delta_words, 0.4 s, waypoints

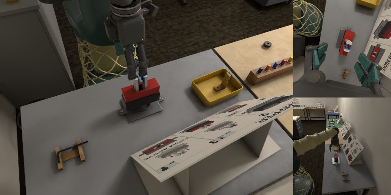R -42 393 401, 0 100 0, 39 0 -92, 88. Camera 601, 0 81 58, 100 0 0

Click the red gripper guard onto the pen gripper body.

R left 59 up 24 away 14 tipaway 0 open 10
